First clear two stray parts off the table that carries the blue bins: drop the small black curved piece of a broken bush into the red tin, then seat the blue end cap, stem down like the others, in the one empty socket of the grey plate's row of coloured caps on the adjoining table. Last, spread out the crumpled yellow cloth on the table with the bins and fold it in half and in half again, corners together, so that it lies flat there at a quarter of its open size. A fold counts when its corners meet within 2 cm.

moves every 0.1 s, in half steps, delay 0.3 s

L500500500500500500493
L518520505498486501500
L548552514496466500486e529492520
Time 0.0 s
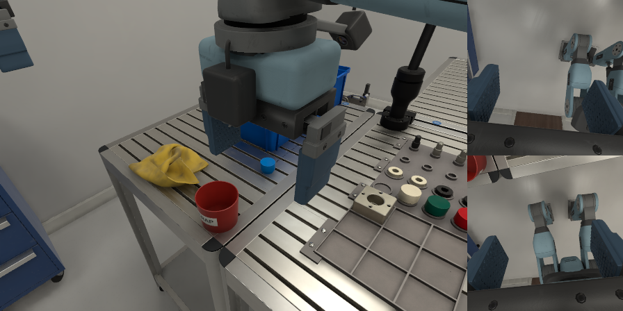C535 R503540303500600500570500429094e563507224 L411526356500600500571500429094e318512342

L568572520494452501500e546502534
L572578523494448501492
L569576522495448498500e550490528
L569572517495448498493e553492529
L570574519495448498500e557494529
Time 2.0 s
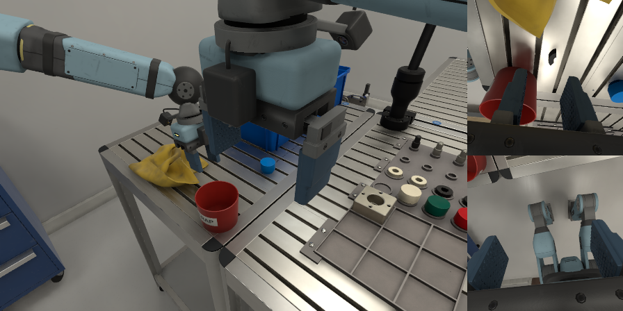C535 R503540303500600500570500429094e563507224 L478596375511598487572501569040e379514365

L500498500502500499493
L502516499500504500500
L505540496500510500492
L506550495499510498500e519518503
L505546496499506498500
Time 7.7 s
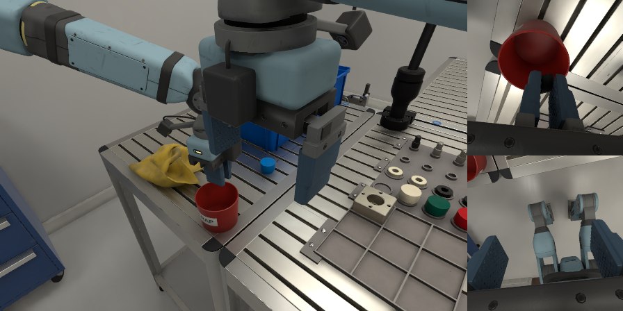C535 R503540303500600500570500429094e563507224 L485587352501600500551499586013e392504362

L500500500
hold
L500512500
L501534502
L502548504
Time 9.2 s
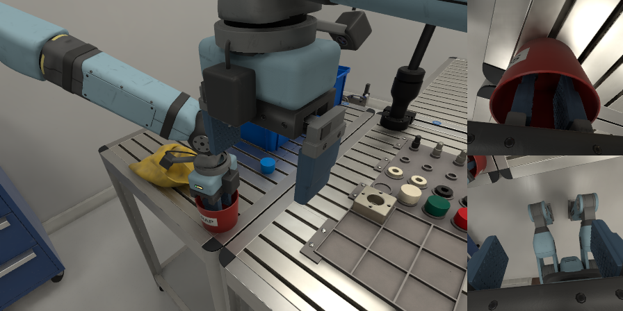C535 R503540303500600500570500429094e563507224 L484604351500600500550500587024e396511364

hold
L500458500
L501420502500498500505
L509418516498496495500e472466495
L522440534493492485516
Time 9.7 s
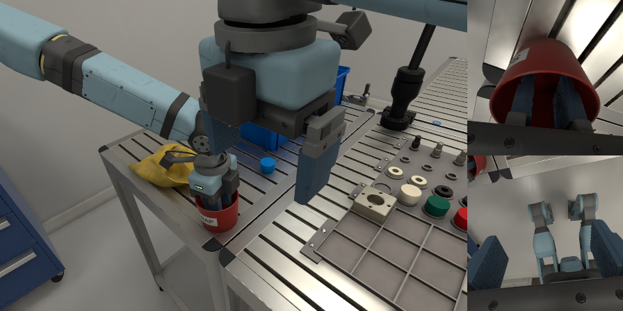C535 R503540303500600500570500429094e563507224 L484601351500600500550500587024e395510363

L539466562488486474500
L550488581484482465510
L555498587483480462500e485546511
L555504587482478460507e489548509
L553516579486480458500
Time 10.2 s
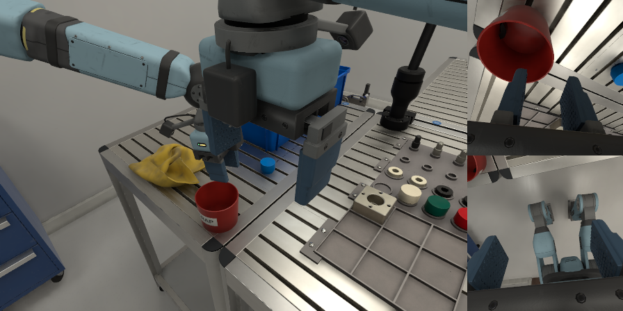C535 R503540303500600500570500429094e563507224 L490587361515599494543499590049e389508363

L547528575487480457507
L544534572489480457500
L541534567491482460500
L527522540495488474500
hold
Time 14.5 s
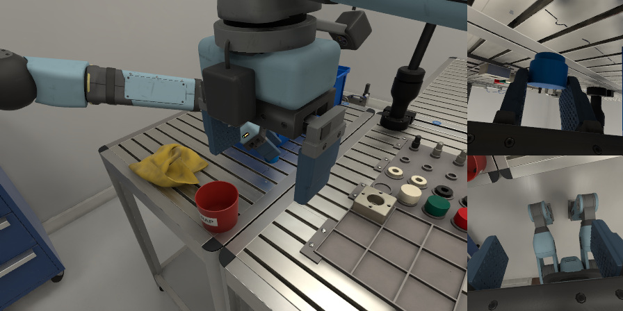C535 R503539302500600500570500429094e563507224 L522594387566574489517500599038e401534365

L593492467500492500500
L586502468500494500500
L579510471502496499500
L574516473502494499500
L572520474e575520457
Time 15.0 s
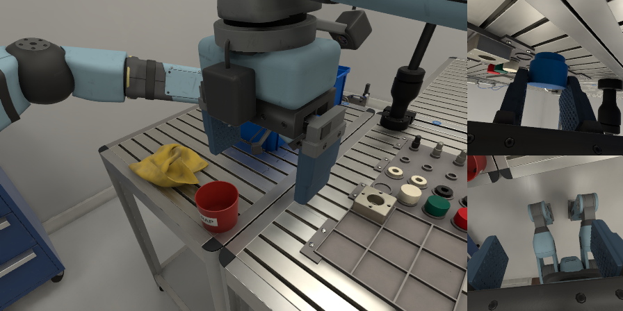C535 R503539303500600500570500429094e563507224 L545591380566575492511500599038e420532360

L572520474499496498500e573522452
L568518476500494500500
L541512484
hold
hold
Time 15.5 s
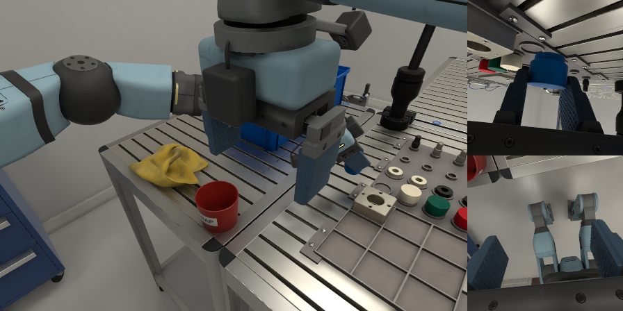C535 R503540303500600500570500429094e563507224 L566595372567574495507500600038e441537348

L498500501
L504502498
L521504493
L537508485
L543514483
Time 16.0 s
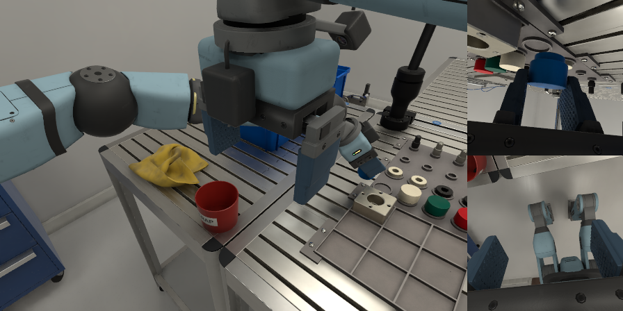C535 R503540303500600500570500429094e563507224 L571597370567575496505500600038e447539344

L537514485501500497500
L521520493
L506524499
L500522500
L500518500
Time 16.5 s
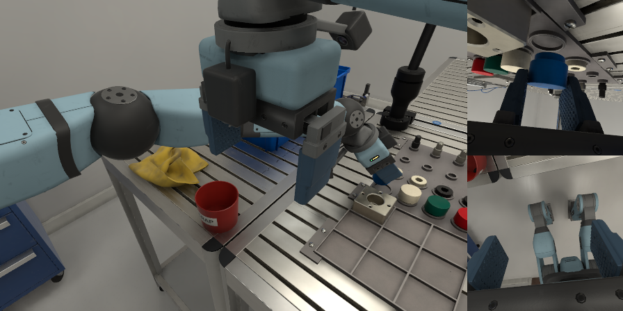C535 R503540303500600500570500429094e563507224 L580600367567574496506500600038e458546333

L500508500
hold
hold
hold
L500500500500500500510
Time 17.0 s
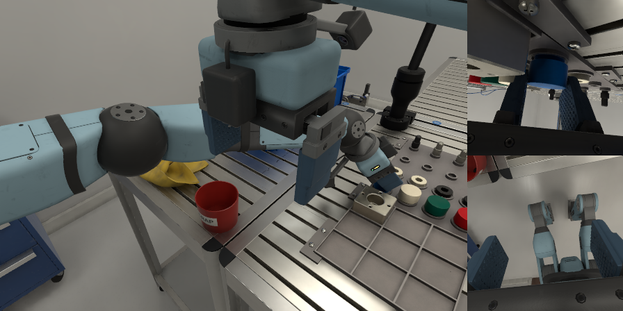C535 R503540303500600500570500429094e563507224 L580604367567574496506500600038e459548332

L500500500500500500507
hold
hold
hold
hold
hold
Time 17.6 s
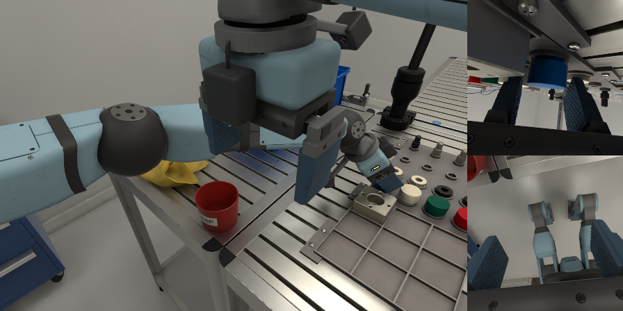C535 R503540303500600500570500429094e563507224 L580604367567574496506500600045e459548332

hold
L492472501
L481444502501502502500
L464438508502510505500e458442548
L448450510504522509496
L427460518505534515500
L407470522507546521493
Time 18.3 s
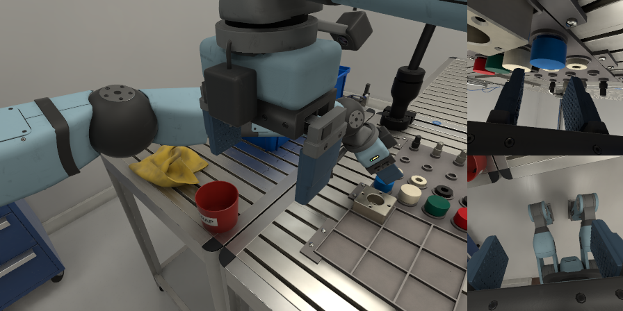C535 R503540303500600500570500429094e563507224 L577597367566575496507499600045e455543337

L399472524508552523500
L397472525508552523500e449472534
L397476525508552523500e451468529
L398482526510552522494e454474525
L396490527513554518500e448476526
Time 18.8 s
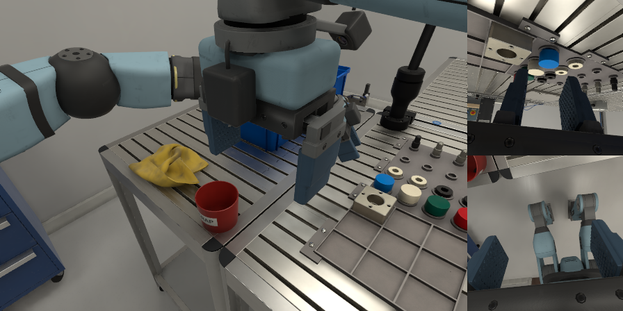C535 R503540303500600500570500429094e563507223 L555587372548585479544497590038e440534349

L395494530517556512496
L395500530519558507500
L395506530519558507496
L395506530519558507500e427484524
L395508530519558509495e428480520
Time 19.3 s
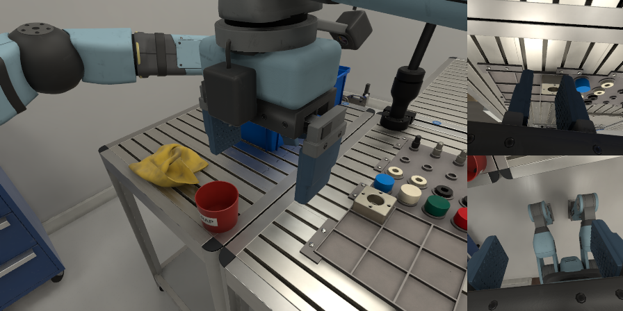C535 R503540303500600500570500429094e563507224 L523583380520595475585495552028e420526359

L395508530519558509500e427486518
L398510531519558507497e423488515
L400514532518558505500e427492513
L407520531516556506500e427496509
L416530527512552503500e433502506
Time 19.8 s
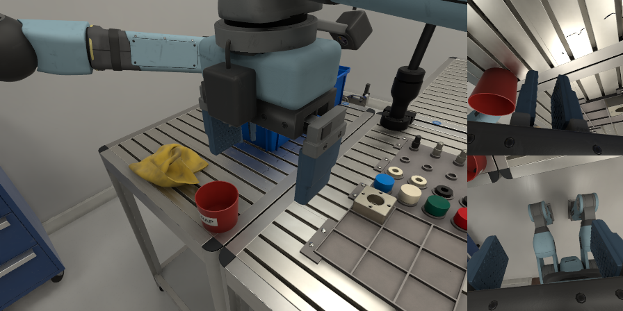C535 R503540303500600500570500429094e563507224 L498585387505599485600496505016e404522364

L424538526510548498496
L427544524507546497500
L435544521505542498500
L462528513504524498500
L488508503503508501500
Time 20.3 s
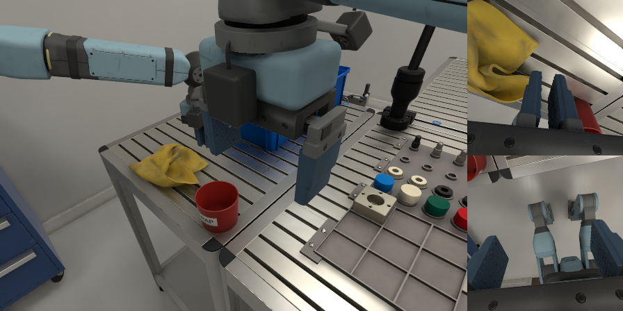C535 R503540303500600500570500429094e563507224 L474593394500600498590499456012e383522366

hold
hold
L502528505
L506554508499498498500e519518503
L508562507
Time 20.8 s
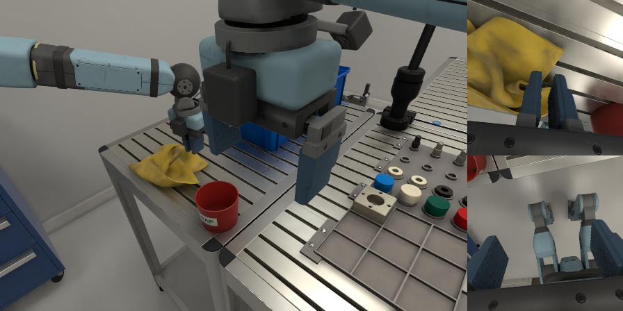C535 R503540303500600500570500429094e563507224 L467598396500600500582501442012e375525366

L506550504
L500536500
L503522501500500500500
L519510509
L539502518
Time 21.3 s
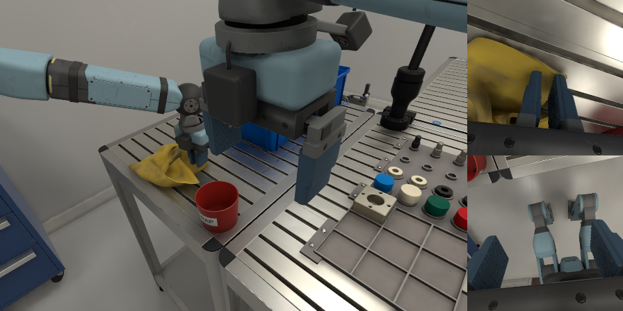C535 R503540303500600500570500429094e563507224 L468611398500600500582500443012e379530367

L547504521
L549504522e554506498
L547502522e557504496
L547504522
L549504522
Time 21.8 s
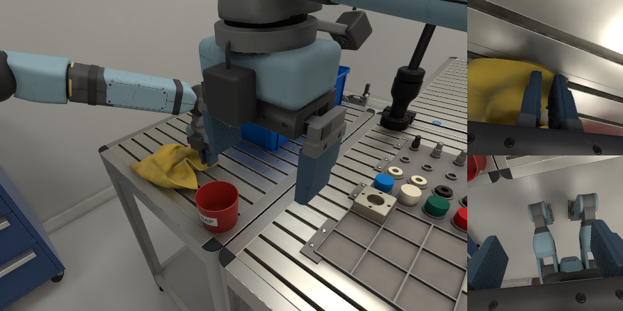C535 R503540303500600500570500429094e563507224 L476612402500600500582500443012e387532367

L549502522
L547504521
L544504520
L527502512
L509504505
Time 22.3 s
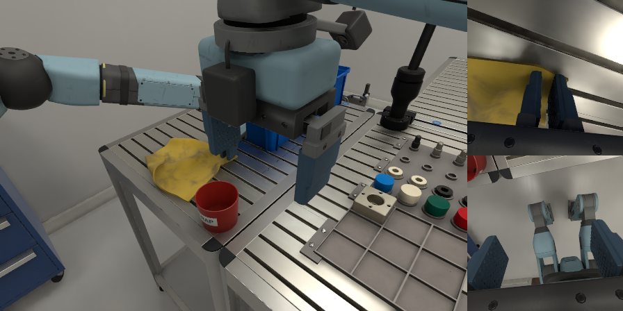C535 R503540303500600500570500429094e563507224 L490612408500600499582500443012e406536364

hold
hold
L494472501e486478504
L486444502502496499504e474460510
L471438504502470499500e463458510
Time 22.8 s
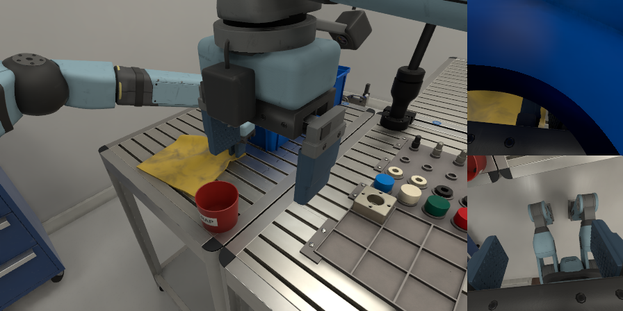C535 R503539303500600500570500429094e563507224 L494612410500600500582500443012e411538363

L460450505500442500508
L456462509498426501500
L456470513500418500504
L458482519500416500500e467478504
L467492524500416500503
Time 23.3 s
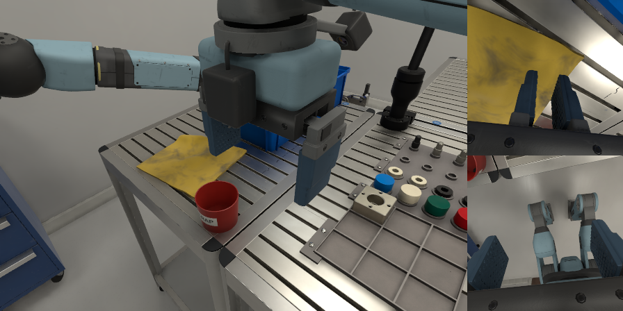C535 R503539303500600500570500429094e563508223 L487599411500600501595500470020e403530365

L478504530500416500500
L484516533498416501503
L486522537500416500500e515512500
L489522534500422500500e516508497
L494510520500452500500
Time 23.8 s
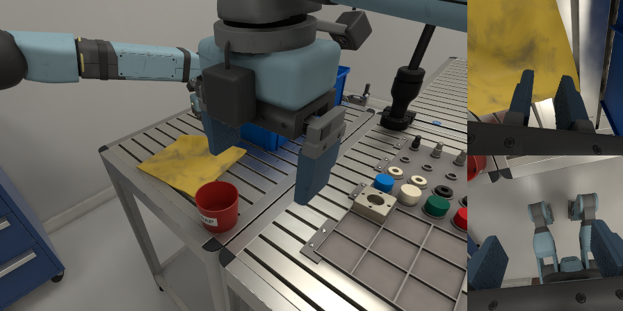C535 R503540303500600500570500429094e563507224 L478597418500600500584500555030e396527366

L497504508500484500500
hold
hold
L499524503502502499503
L496546506502504499500
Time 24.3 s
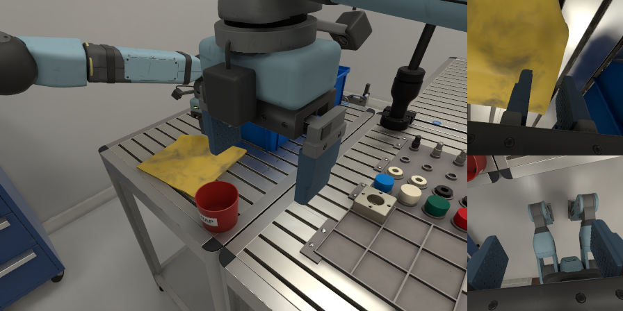C535 R503540303500600500570500429094e563507224 L476600423500600500557501582030e399528365

L498552505
L499540503
L500528500
L500516500
L500508500
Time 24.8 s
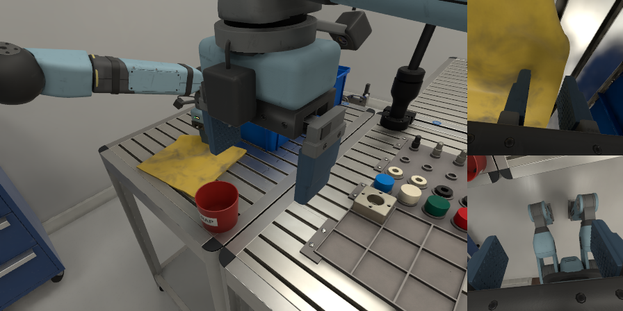C535 R503540303500600500570500429094e563507224 L475609424500600500559500581033e400533365

L500504500500502500497
L500504500500502500490
hold
hold
L498504501500500500497
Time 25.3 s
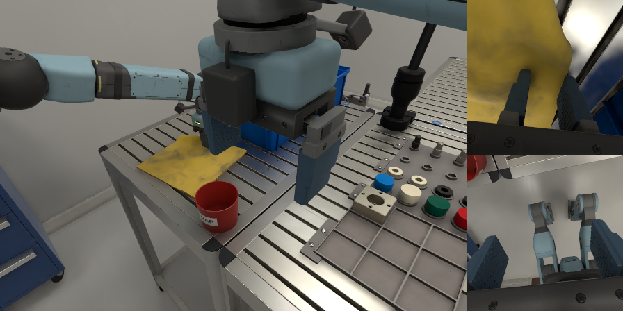C535 R503540303500600500570500429094e563507224 L475612424500600500559500580033e400535365

hold
hold
L500504500500500500490
hold
hold
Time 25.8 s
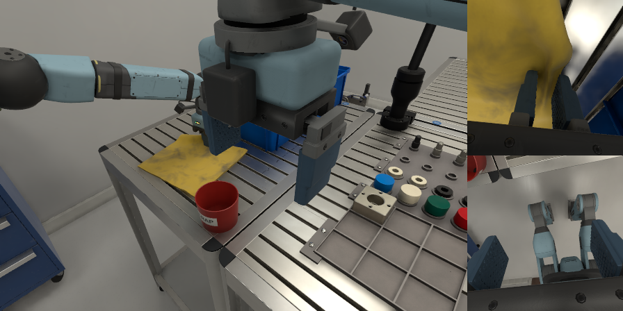C535 R503540303500600500570500429094e563507224 L475612424500600500559500580020e400535365

hold
L500504500500500500495
L498502501500500500495
hold
hold
hold
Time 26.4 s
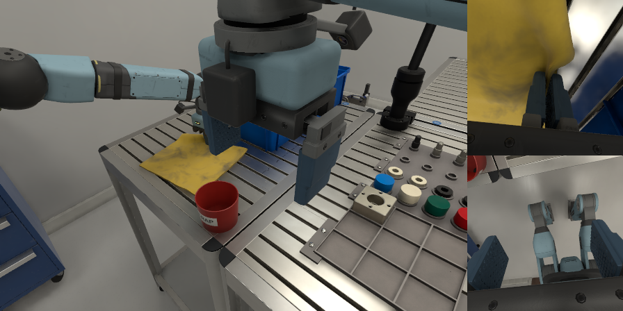C535 R503540303500600500570500429094e563507224 L475612424500600501559499581005e400535365

L500504500500500500490
hold
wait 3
Re500502500 L496478495e490478502
L491452489
L485440481502498499500
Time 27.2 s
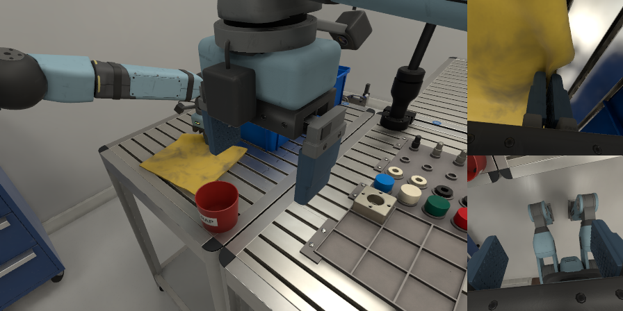C535 R503540303500600500570500429094e563507224 L475612424500600501559499581004e400535365

L480444474505498496500
L476450467507500492500
L471458460511500491500
L467470456518500487500e411468496
L463482453523500483500e406470492
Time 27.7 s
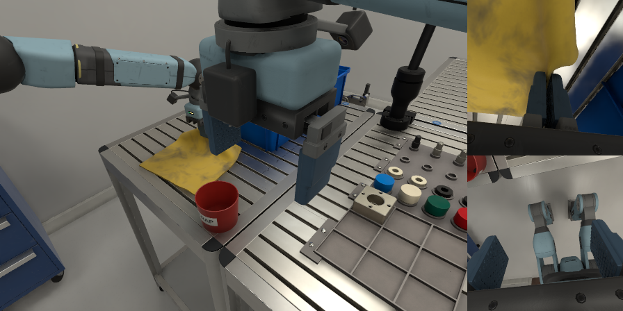C535 R503540303500600500570500429094e563507224 L472601420502600503559497581004e391527366

L463494453528500479500e407484489
L464506455530500478500
L467518456530500478500
L473524460531500475500e421538485
L475530465530500478500e437546487
